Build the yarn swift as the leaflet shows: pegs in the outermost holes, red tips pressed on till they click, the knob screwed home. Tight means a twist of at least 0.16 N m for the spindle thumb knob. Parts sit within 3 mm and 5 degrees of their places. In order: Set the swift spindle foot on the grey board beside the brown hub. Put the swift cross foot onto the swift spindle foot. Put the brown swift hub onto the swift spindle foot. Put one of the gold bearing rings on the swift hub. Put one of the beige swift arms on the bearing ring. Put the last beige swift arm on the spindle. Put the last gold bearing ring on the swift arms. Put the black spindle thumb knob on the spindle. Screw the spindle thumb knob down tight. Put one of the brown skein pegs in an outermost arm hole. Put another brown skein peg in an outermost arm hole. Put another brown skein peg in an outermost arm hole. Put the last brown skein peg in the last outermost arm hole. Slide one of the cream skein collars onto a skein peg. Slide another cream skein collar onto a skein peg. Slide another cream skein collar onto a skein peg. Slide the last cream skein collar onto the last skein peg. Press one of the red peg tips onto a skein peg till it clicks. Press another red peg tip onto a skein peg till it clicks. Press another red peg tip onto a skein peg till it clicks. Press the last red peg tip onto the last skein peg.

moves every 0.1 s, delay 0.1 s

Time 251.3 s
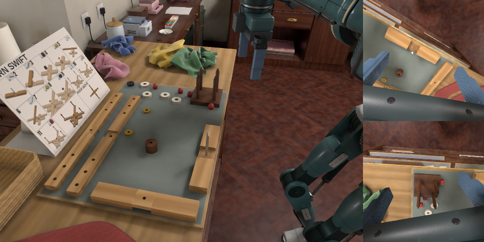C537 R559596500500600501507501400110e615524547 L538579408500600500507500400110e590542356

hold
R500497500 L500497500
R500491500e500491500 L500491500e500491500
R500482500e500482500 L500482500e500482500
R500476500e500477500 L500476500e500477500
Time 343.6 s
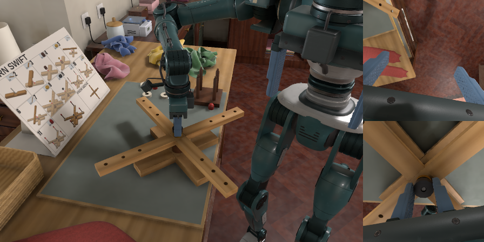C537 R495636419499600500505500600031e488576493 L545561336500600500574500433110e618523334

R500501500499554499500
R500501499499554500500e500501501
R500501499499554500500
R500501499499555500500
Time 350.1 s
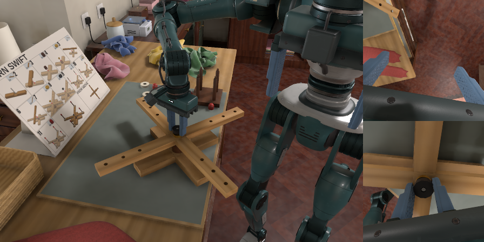C537 R495636419500600500423500564030e488574493 L545561336500600500574500433110e618523334

R500500500500523500500
R500500500500543500500
R500500500500552500500
R500500500500554500500
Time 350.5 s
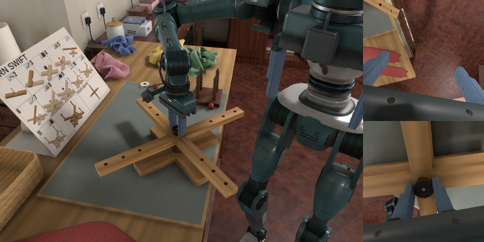C537 R495636419499600500447500585030e488575494 L545561336500600500574500433110e618523334

R500500500500554500500
R500500500500554500500
R500500500499555500500
R500500500499555500500e500500501
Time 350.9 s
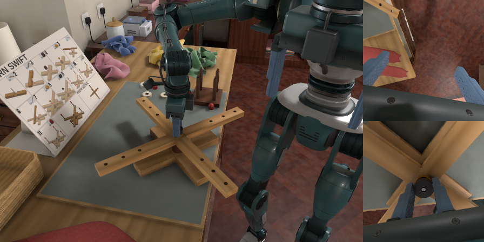C537 R495636419499600500524500597030e489577493 L545561336500600500574500433110e618523334

R500500499499555499500
R500500499499555499500
R499500499499555500500
R499500499499554500500
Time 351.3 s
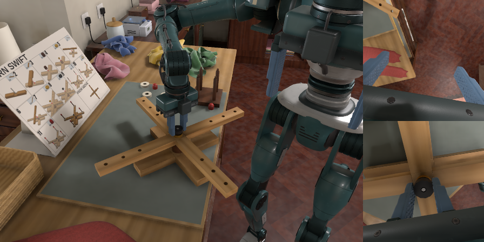C537 R495636419500600500587500549030e489577494 L545561336500600500574500433110e618523334

R499500499499554500500
R499500499499554500500
R499500499500555500500
R499500499500555500500
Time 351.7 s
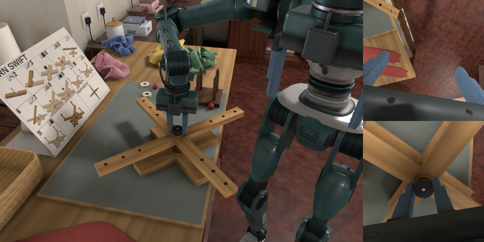C537 R496637419500600500596500472030e490580494 L545561336500600500574500433110e618523334

R499500499499555500500
R499500500499554500500e501501501
R499500500499554500500
R499500500499555500500
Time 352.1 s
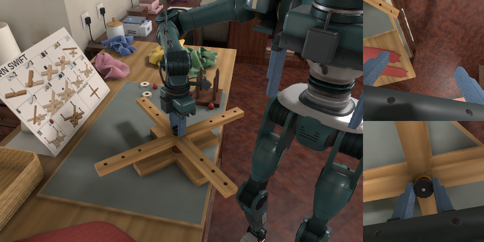C537 R496637419500600500546500411030e490581494 L545560336500600500574500433110e618523334

R499500499500555500500
R499500499500554500500
R499500500499554500500
R499500500499555500500
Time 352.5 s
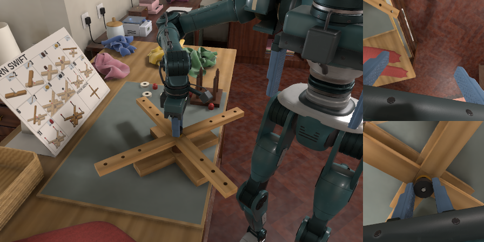C537 R496637419500600501468500405030e491584494 L545561336500600500574500433110e618523334

R499500500500555500500e501503500
R499500500500551500500
R499500500499532500500
R499500500499512501500
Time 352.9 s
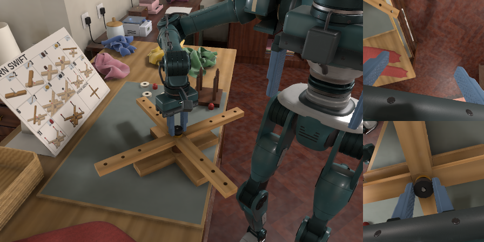C537 R495637419500600500410500456030e492586494 L545561336500600500574500433110e618523334

hold
hold
R499500500500500501514
R499500500500500501511
